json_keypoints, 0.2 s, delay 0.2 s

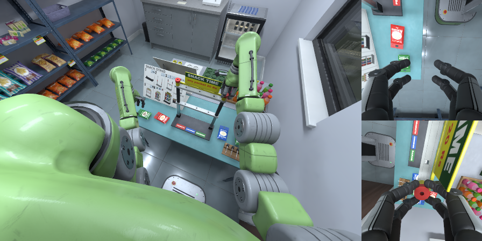R 617 -13 416, 0 0 -100, 98 21 0, 8, tips 19 -12 147, 18 13 147, -18 13 147, -18 -12 147. L 405 464 288, 0 0 -100, -100 0 0, 45, tips 18 31 146, 18 -30 146, -18 -30 146, -18 30 146. Base. Camera 96 29 908, 47 20 -86, 40 -92 0
{"right": {"points": [617.2, -12.2, 535.5, 602.9, -15.6, 415.6, 630.5, -9.6, 415.4], "thumb": [18.6, -11.7, 147.2], "index": [18.4, 12.5, 147.4], "middle": [-18.4, 12.5, 147.1], "ring": [-18.4, -11.9, 147.0]}, "left": {"points": [404.3, 463.7, 407.8, 371.8, 463.5, 287.8, 437.3, 463.8, 287.9], "thumb": [18.5, 31.1, 146.0], "index": [18.4, -30.4, 146.2], "middle": [-18.4, -30.2, 146.4], "ring": [-18.4, 30.0, 146.2]}, "base": [0.0, 0.0, 0.000]}

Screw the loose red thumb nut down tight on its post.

{"right": {"points": [616.9, -13.3, 536.0, 606.3, -12.7, 416.1, 626.2, -14.8, 416.0], "thumb": [18.6, -11.9, 146.3], "index": [18.4, 5.3, 145.7], "middle": [-18.4, 4.3, 146.3], "ring": [-18.4, -5.5, 145.6]}, "left": {"points": [404.6, 463.5, 407.9, 372.2, 463.3, 287.9, 437.3, 463.6, 287.9], "thumb": [18.4, 30.9, 146.0], "index": [18.4, -30.1, 146.2], "middle": [-18.4, -30.3, 146.3], "ring": [-18.4, 29.4, 146.0]}, "base": [0.1, 0.0, 0.000]}
